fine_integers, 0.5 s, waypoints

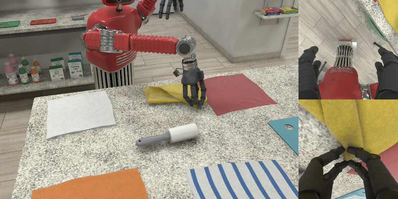R 760 -362 902, 29 -5 -96, 15 99 -1, 5, tips 18 -16 148, 18 6 147, -18 6 149, -18 -7 148. L 467 -57 1153, 0 0 -100, 0 -100 0, 126, tips 18 74 147, 18 -74 147, -18 -74 147, -18 74 147. Camera 1117 -1266 1549, -46 70 -55, 84 54 -2
76043,-36225,90197,2164,28384,-403,513,1791,-1562,14821,1842,551,14690,-1842,580,14862,-1842,-669,14843,46745,-5698,115288,31412,13,-18,12610,1842,7401,14657,1842,-7404,14655,-1842,-7405,14655,-1842,7408,14653

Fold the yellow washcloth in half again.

76104,-35695,91853,1476,28303,-519,0,1820,1542,13204,1842,-2829,12326,-1842,-3114,12138,-1842,3008,12219,46815,-5728,115259,31414,14,-16,12610,1842,7401,14657,1842,-7404,14655,-1842,-7405,14655,-1842,7408,14653
